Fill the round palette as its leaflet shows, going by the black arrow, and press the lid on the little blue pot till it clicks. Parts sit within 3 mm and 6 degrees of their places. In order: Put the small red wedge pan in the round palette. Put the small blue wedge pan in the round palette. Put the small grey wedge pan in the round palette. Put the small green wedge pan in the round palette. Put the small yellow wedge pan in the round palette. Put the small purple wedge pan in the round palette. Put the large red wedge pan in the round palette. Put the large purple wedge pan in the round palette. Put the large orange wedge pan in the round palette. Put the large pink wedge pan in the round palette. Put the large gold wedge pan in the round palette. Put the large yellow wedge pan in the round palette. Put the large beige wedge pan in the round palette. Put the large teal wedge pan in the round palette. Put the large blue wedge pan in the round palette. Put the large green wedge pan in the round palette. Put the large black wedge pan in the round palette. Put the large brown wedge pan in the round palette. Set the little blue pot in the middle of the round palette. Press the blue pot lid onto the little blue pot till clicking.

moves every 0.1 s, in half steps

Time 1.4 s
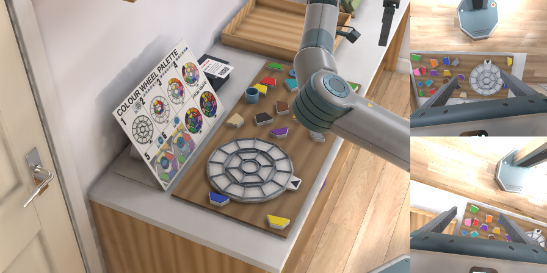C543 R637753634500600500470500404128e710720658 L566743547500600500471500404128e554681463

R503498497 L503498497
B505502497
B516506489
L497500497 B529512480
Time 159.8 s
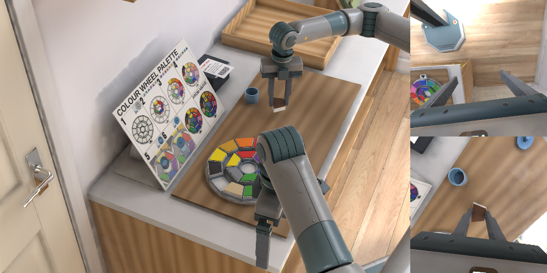C543 R553807613500600500600500507041e627749648 L528743425500600500462500407128e561711356

R409484356500474500500
R403492348499472502500
R403498345499470502500
R404498344500470503500
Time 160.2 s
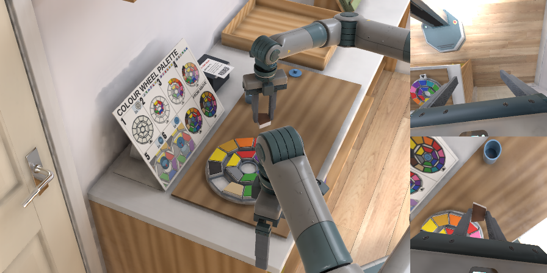C543 R537804588501600500597499522041e606750634 L528743425500600500462500407128e561711356

R406498345500472503500
R407498346500472503500
R409498348500472503500
R409494348499472502500
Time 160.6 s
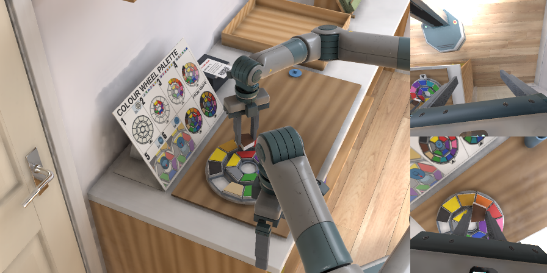C543 R521805564501600500593499537041e587749616 L528743425500600500462500407128e561711356

R409496350499472502500
R414500357500472503500
R427508379500476503500
R444514406500482503500
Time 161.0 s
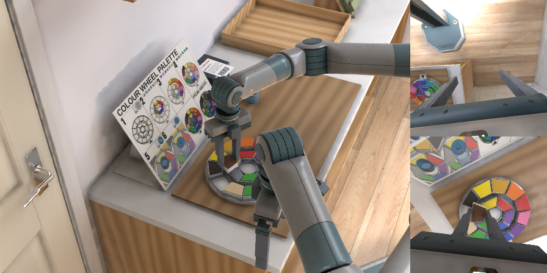C543 R507805541501600500586499551041e574746593 L528743425500600500462500407128e561711356

R466524440500488503500
R483528467
R495526488
R500520497
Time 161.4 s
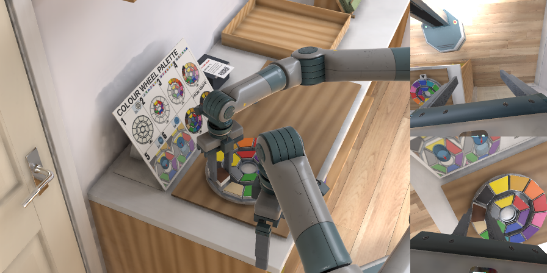C543 R503808534500600501584499555041e571747585 L528743425500600500462500407128e561711356

hold
hold
hold
hold
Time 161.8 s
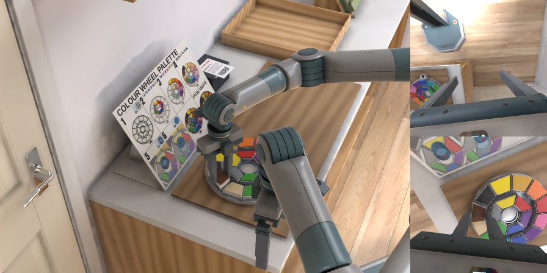C543 R503811533500600500583500555041e571748585 L528743425500600500462500407128e561711356

hold
hold
hold
R503498503
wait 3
R506504502
R507512504
R507522504
